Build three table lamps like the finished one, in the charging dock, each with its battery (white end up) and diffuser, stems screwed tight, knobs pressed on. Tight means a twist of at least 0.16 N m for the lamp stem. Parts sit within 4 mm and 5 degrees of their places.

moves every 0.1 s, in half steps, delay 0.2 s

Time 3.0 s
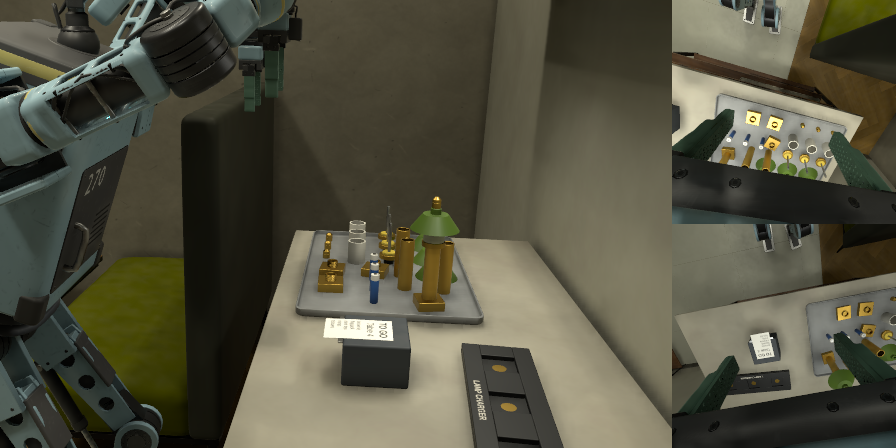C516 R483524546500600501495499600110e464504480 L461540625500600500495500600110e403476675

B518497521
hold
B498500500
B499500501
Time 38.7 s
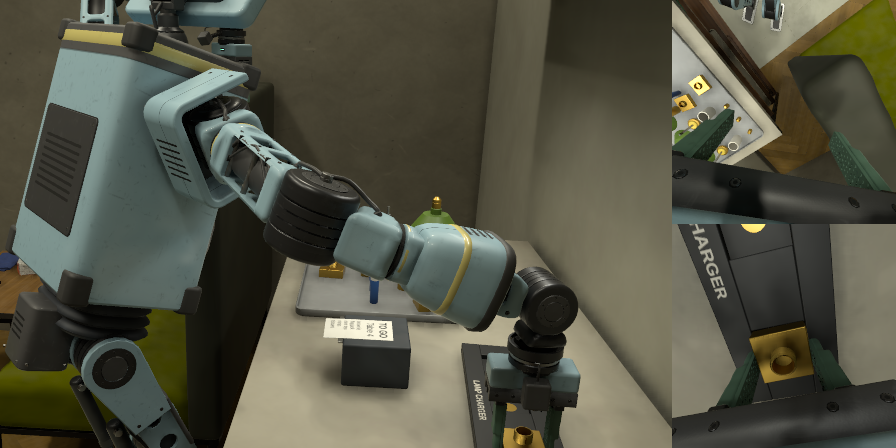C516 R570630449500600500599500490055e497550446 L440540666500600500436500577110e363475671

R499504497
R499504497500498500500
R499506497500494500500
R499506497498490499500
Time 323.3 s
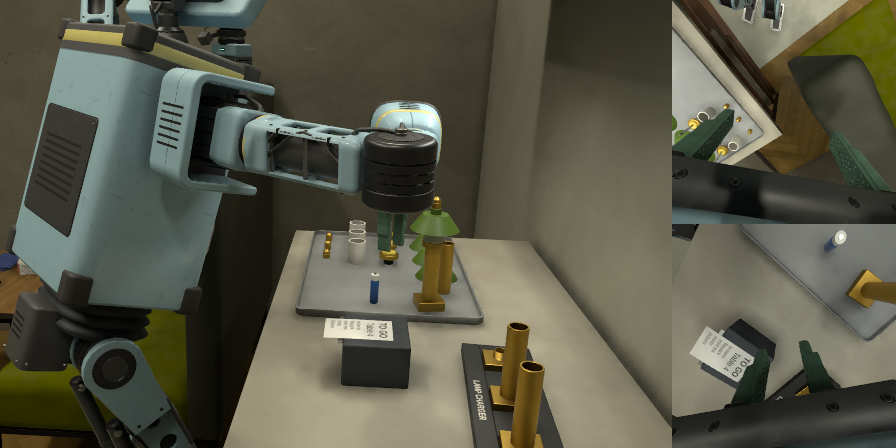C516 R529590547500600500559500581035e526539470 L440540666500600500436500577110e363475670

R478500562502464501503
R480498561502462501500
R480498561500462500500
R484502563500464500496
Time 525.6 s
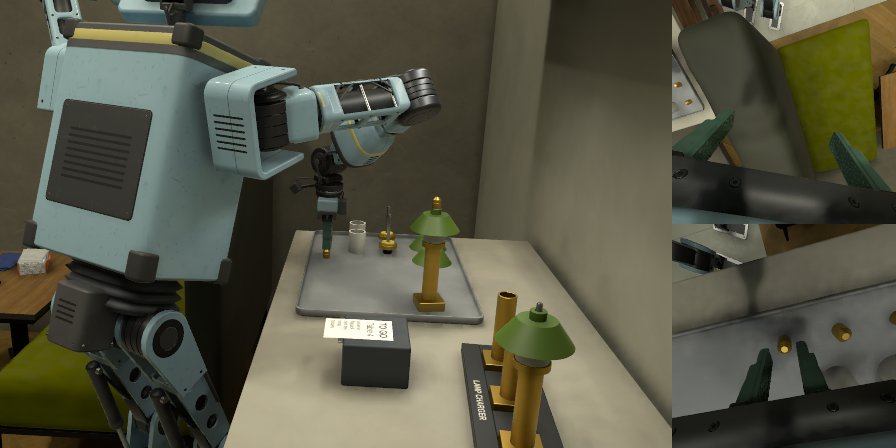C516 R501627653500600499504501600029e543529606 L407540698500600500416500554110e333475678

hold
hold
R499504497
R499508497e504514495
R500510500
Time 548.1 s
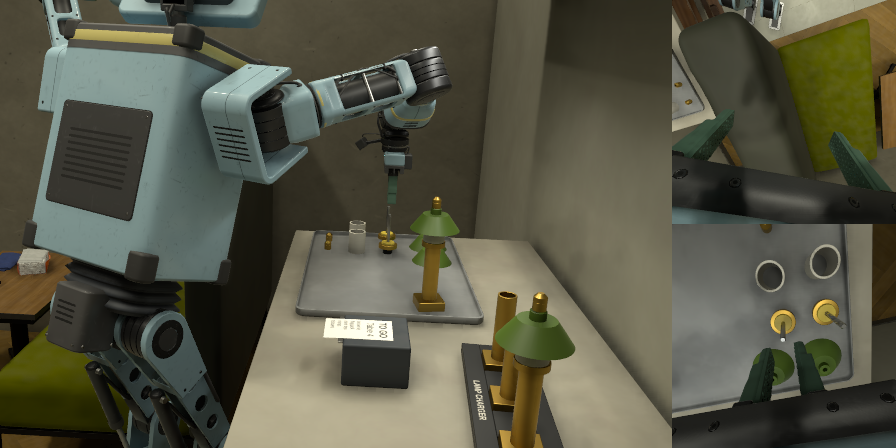C516 R540602667500600500504500600024e546519595 L407540698500600500416500554110e333476678

R498550499500500500494
R497542501
R498538499
R498532499
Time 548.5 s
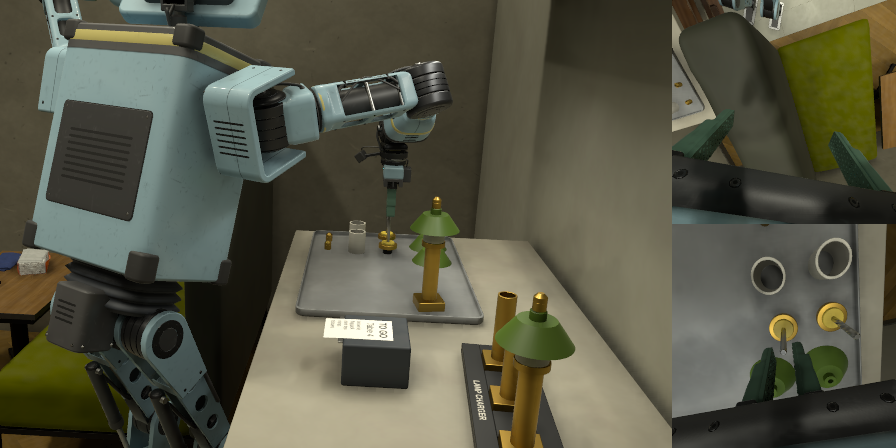C516 R540611667500600500504500600020e547525596 L407540698500600500416500554110e333475678

R500526500
R500520500
R498514499500498500503
R500506500
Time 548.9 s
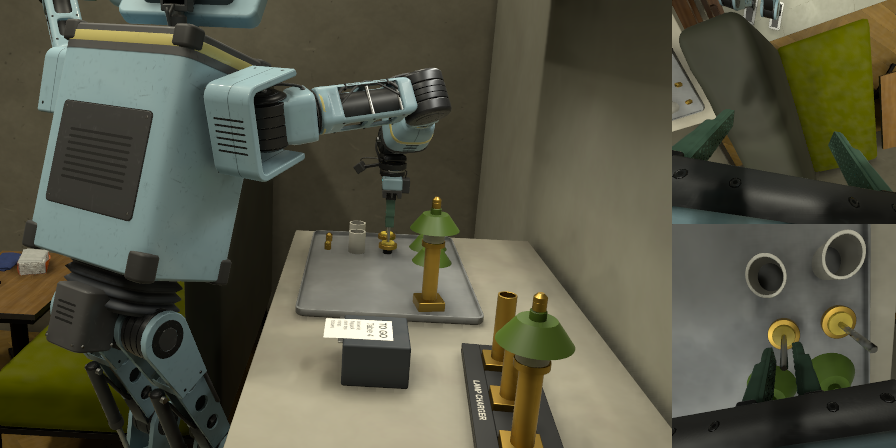C516 R540617667500600500504500600020e547528598 L407540698500600500416500554110e333475678

R500502500500500500496
hold
hold
hold
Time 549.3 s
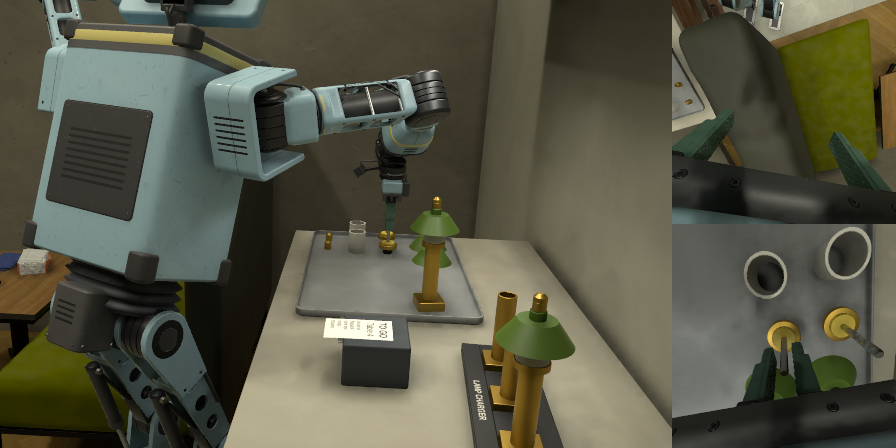C516 R540618667500600500504500600019e547528598 L407540698500600500416500554110e333475678

hold
R500504500
R500508500
R500512500
R500512500
R500512500
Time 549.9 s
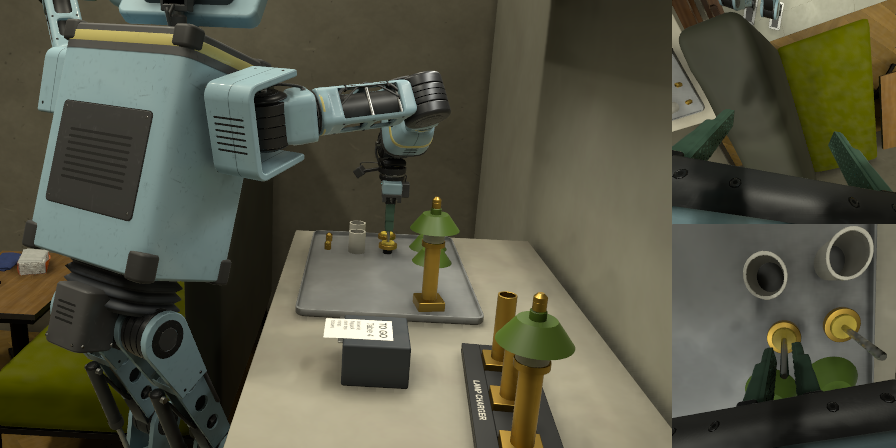C516 R540619667500600500504500600019e547529598 L407540698500600500416500554110e333475678

R500512500
R501512498
R501512498499500502500
R503512499
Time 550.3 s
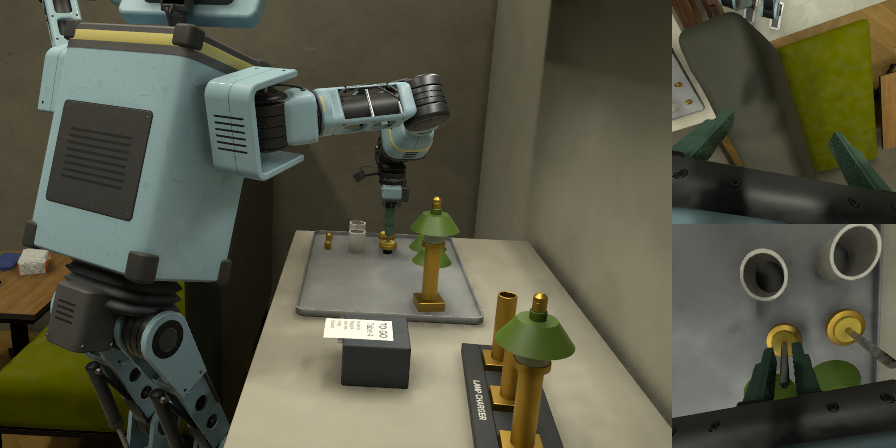C516 R540622667500600500504500600019e547531599 L407540698500600500416500554110e333475678

R500510500
R500510500
R500510500
R500510500
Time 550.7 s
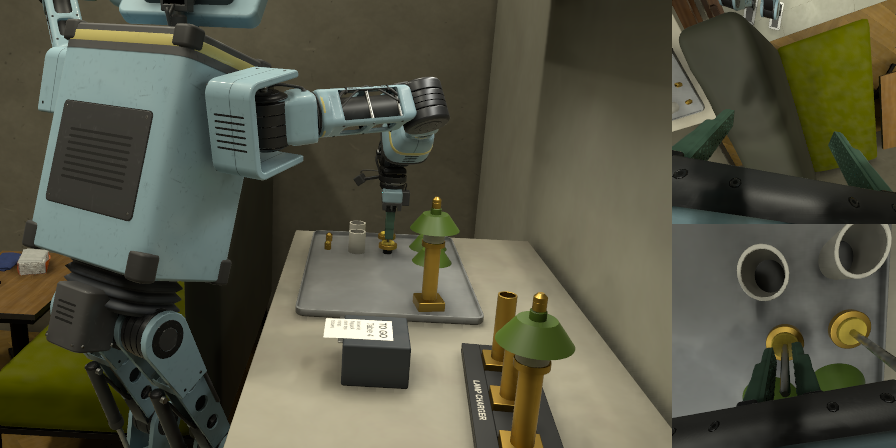C516 R540624667499600500504500600019e547532599 L407540698500600500416500554110e333475678

hold
hold
hold
R500500500500500500481
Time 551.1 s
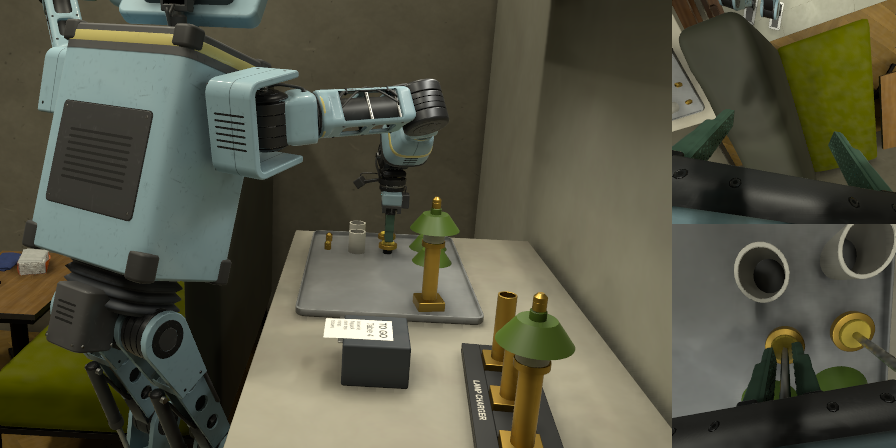C516 R540625667499600500504500600019e547533599 L407540698500600500416500554110e333475678

hold
hold
hold
hold
hold
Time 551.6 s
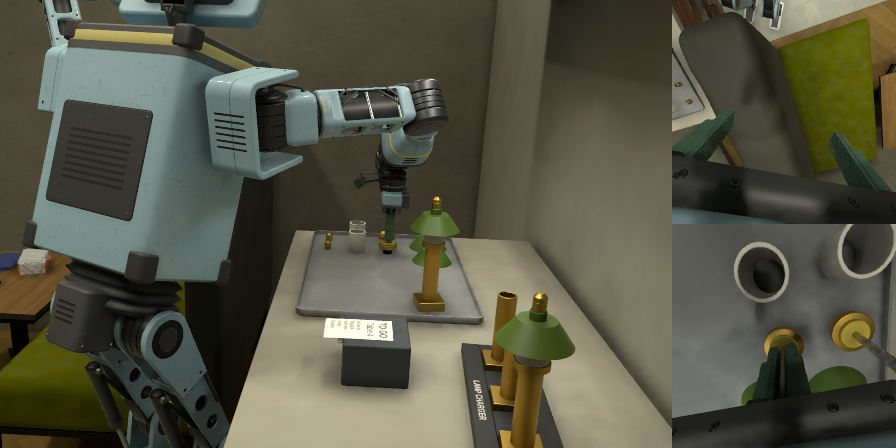C516 R540625667499600500504500600007e547533599 L407540698500600500416500554110e333475678

R500488500500504500500
R502472501500506500500
R502454501500508500500e500470491
R500442500500512500500
R500424500500516500500
R503412495500518500500
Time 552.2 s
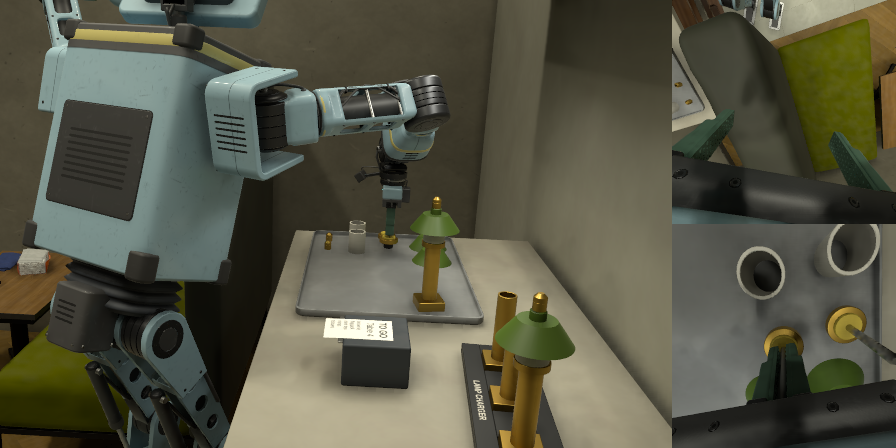C516 R540618667500600500509500600007e547528597 L407540698500600500416500554110e333475678

R511408481500520500500
R521412464500522500500e508456449
R535428444499522502500
R544448430497522501500
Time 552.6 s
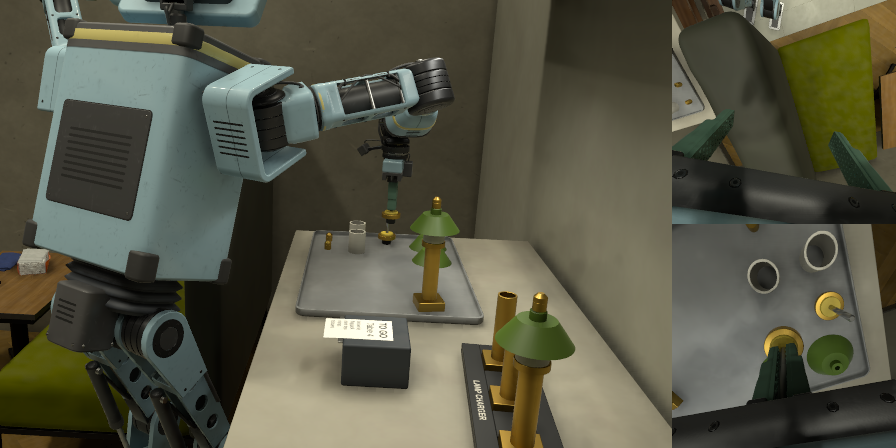C516 R542600664500600500523500597007e548518589 L407540698500600500416500554110e333475678

R550466420498522499500e518508414
R552476416500520500500
R553484414500520500500
R555484415498522499500
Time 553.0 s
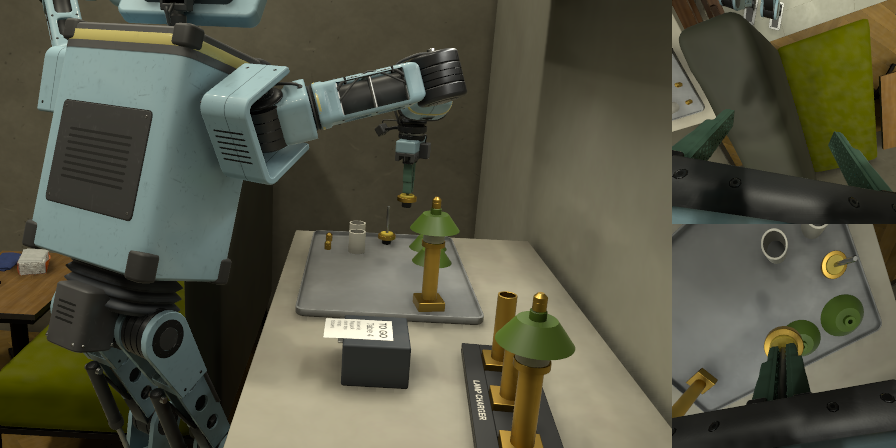C516 R552589648500600500539500592007e552518570 L407540698500600500416500554110e333475678

R555486415498522499500
R555486415500522500500
R556486413500522500500
R556482412500522500500
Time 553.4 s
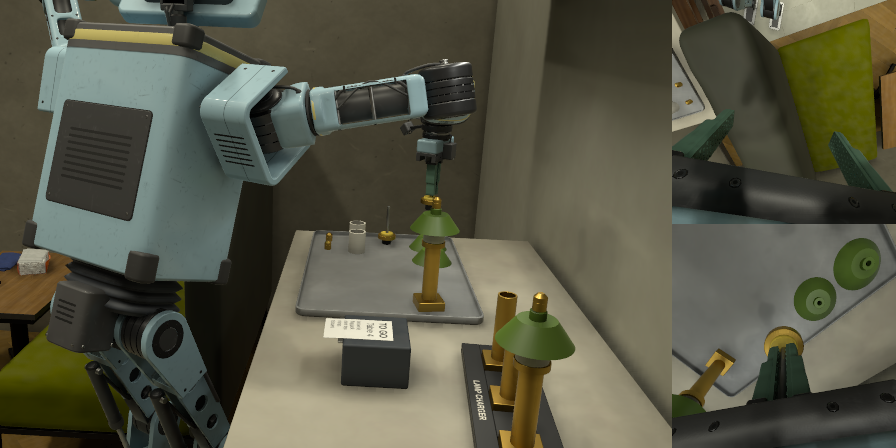C516 R563586630500600500553500585007e552523552 L407540698500600500416500554110e333475678

R550484411498520499500
R545490408498520499500
R538492405500522500500
R529492403500522500500
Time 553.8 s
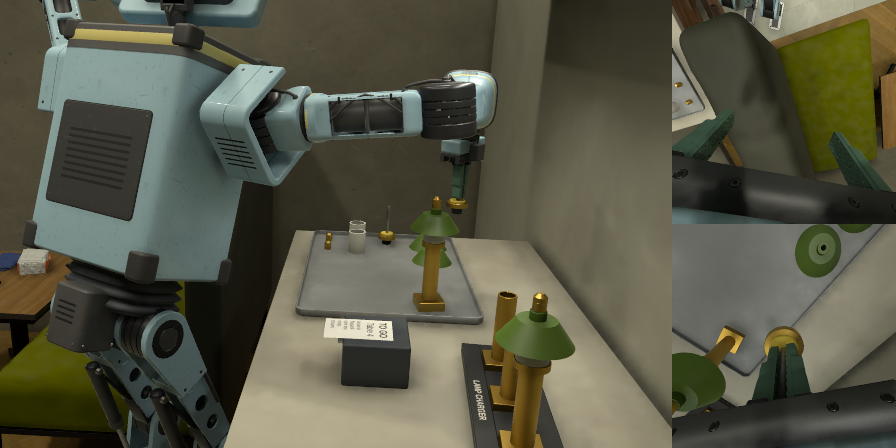C516 R575583611500600500566500575007e549530536 L407540698500600500416500554110e333475678

R523492403498522499500
R517492402497522501500
R513494400497522501500
R509494400500520500500
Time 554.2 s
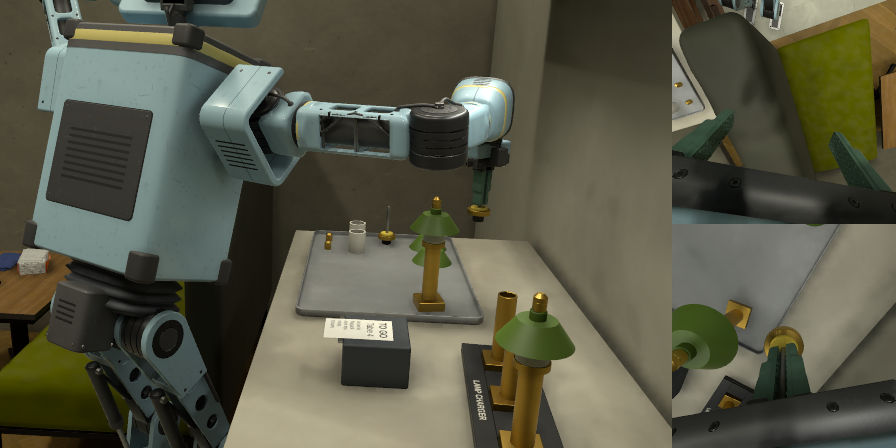C516 R581581590500600501577500563007e542540522 L407540698500600500416500554110e333475678

R502496400500520500500e455532444
R496498399498522499500e454514443
R493498397498522499500e449502443
R493500395497522501500e446496444 Le501504503
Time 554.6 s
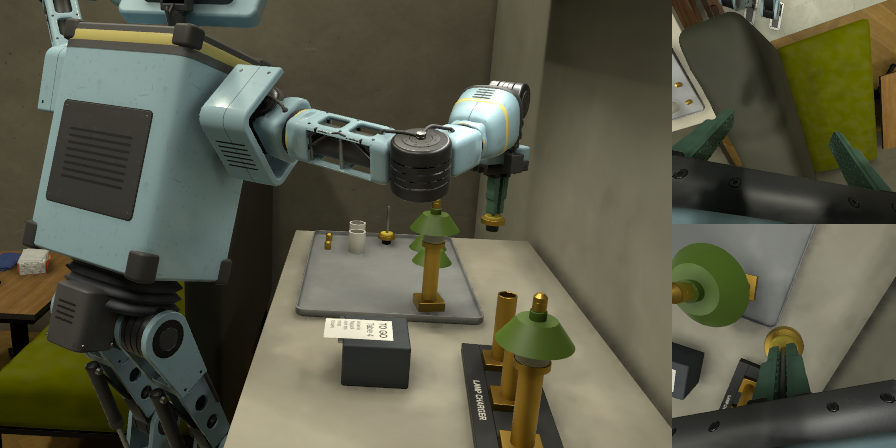C516 R583580568500600501586500550007e533547510 L407540698500600500416500554110e333475678

R493496395500522500500e440482444
R490502394499522502500e440474448
R491496396500522500500e439462452
R491500396500520500500e440452459
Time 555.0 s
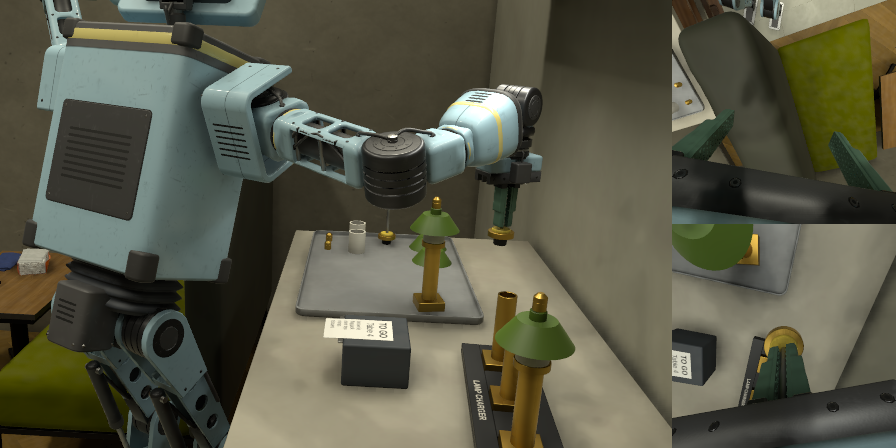C516 R581580545500600500594500535007e521544498 L407540698500600500416500554110e333475678

R492500399500520500500e445460466
R493498397498522499500
R491502396498522499500
R487506399500522500500
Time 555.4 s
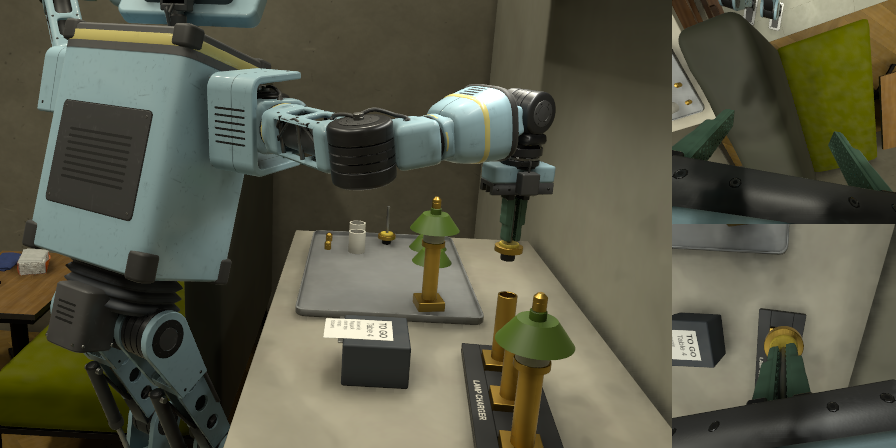C516 R579580523500600501598500520007e509536490 L407540698500600500416500554110e333475678

R484504402500522500500e461506484
R483502404498520499500
R486504412498518499500
R489504424500516500500
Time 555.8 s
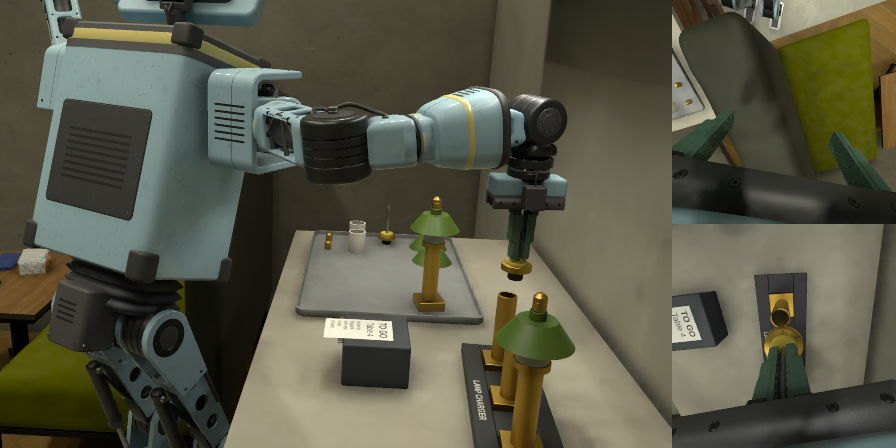C516 R576581501500600500600500504007e501536486 L407540698500600500416500554110e333475679

R491502439500514500500e488504497
R493500448500512500500
R494500462500508500500
R495500473498506499500
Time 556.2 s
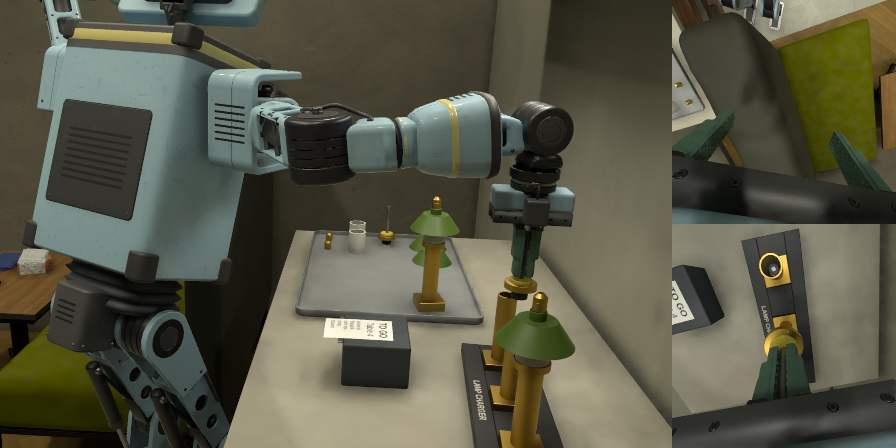C516 R574581485500600500600500492007e498536485 L407540698500600500416500554110e333476679

R497500488
hold
hold
R500506500
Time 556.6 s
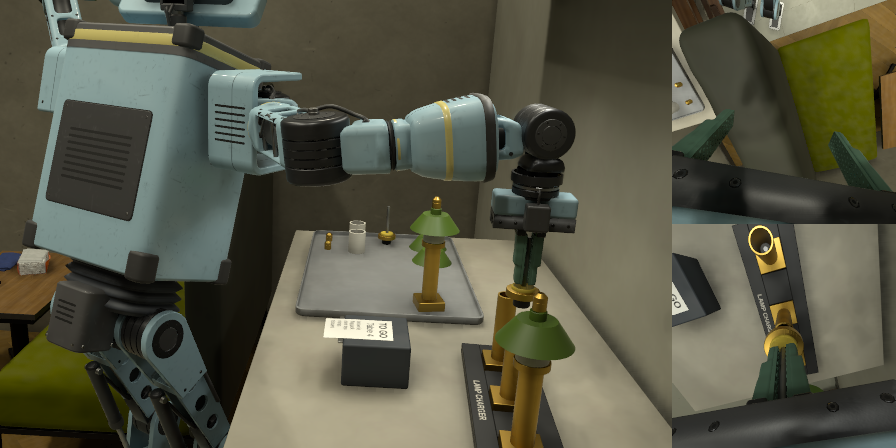C516 R573581480500600500599500489007e497536485 L407540698500600500416500554110e333475678

R500516500
R500524500
R500526500502498501500
R500522500
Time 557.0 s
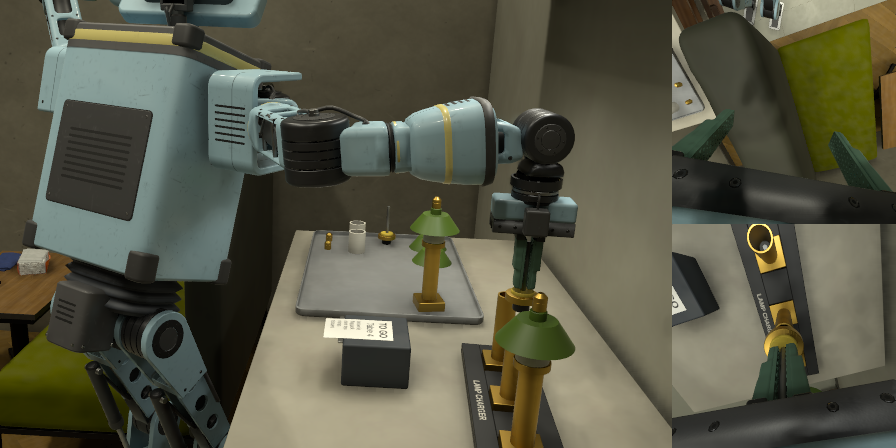C516 R573584480500600500599500489007e497537485 L407540698500600500416500554110e333475678

R502516501
R502508501
R500502500
hold
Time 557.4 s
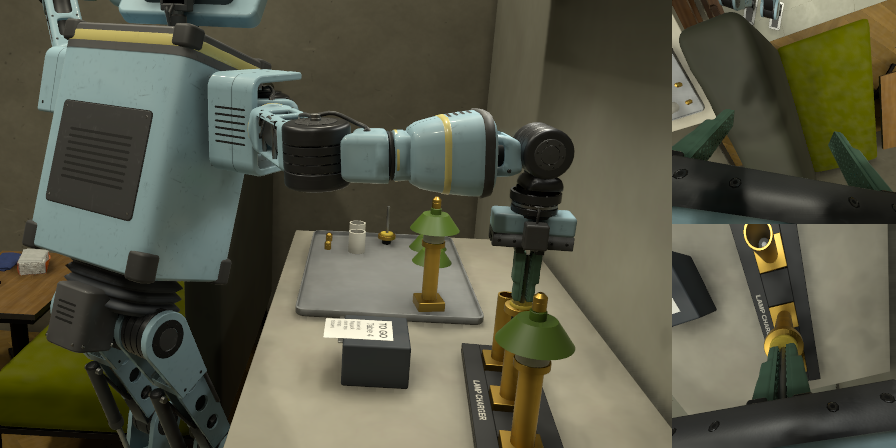C516 R574588480500600501599500490007e497538485 L407540698500600500416500554110e333475678

hold
R500500500
hold
R501502498498502499500
hold
R500504500500500500500
R500504500
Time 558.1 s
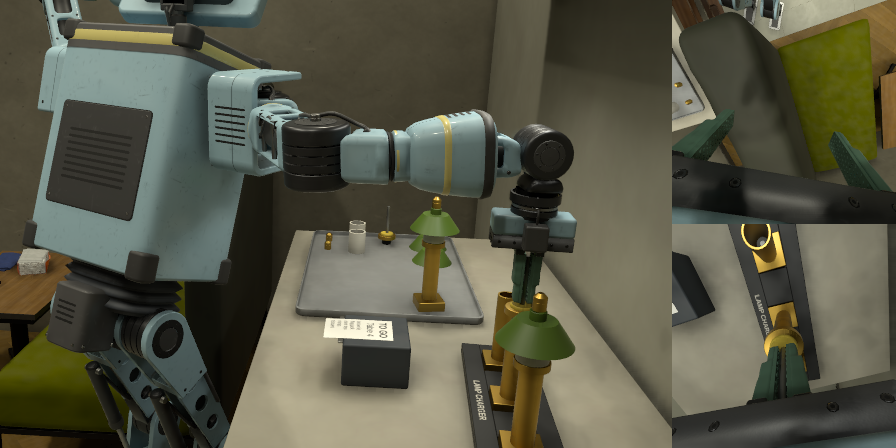C516 R574588480500600500599500489007e497538485 L407540698500600500416500554110e333475678

R500504500
R500504500
R500506500
hold
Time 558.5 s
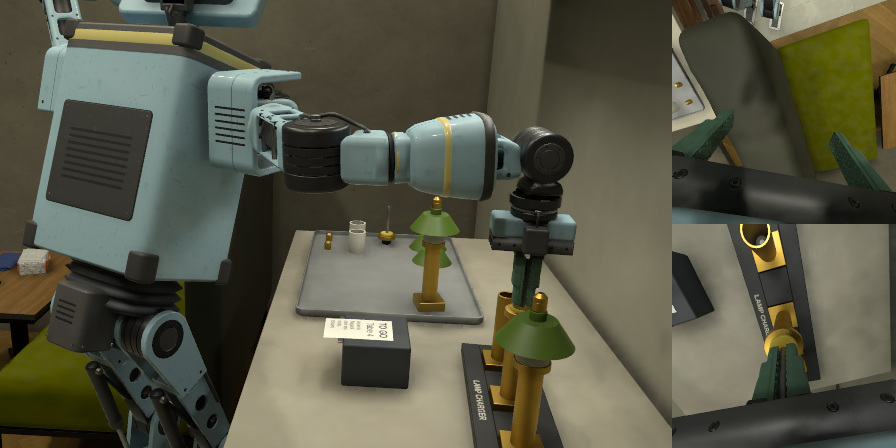C516 R574590480500600500599500489007e497538485 L407540698500600500416500554110e333475678

R500504500
R500504500
R499506502e498510499
R499506502
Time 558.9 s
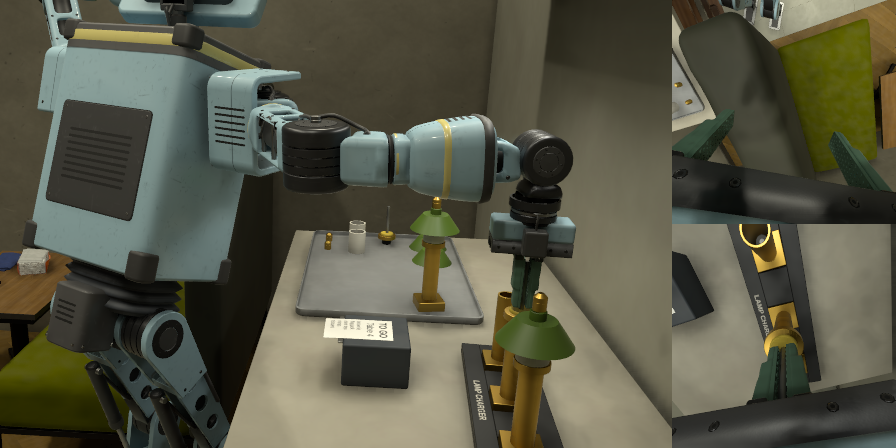C516 R573591480500600500599500489007e497539485 L407540698500600500416500554110e333475678

R500506500
R500506500
R500504500
R500504500
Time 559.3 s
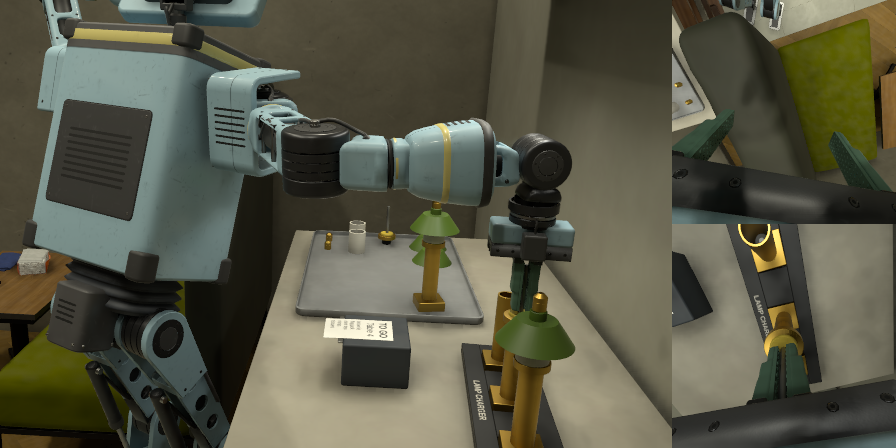C516 R573592480500600500599500489007e496540485 L407540698500600500416500554110e333475678

R500504500
R500504500
R500504500
R500504500
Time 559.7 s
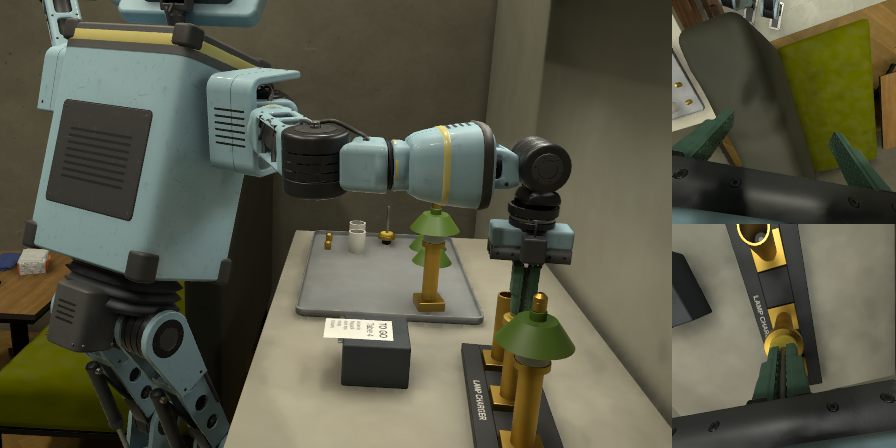C516 R573593480500600500599500489007e496540485 L407540698500600500416500554110e333475678

R500506500
hold
R500506500
R500500500
hold
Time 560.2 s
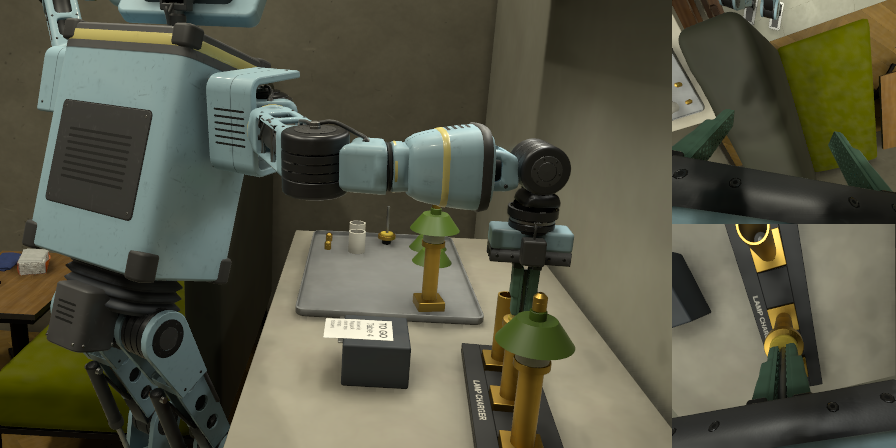C516 R573593480500600500599500489007e496541485 L407540698500600500416500554110e333475678

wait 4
R500500500500500500517
hold
hold
hold
